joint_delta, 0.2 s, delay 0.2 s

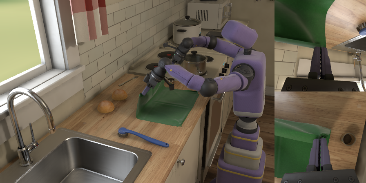R joints 111 15 -84 85 -105 79 -124, 469 36 146, 54 18 -82, 29 -96 -2, 2. L joints 110 67 -84 80 74 -80 30, 469 386 145, 54 19 -82, -31 95 2, 2. Torso joints 317. Camera -70 1493 759, 42 -79 -44, -90 -44 -5

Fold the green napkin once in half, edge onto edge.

R503503514660607621680498 L493644525657600368467499
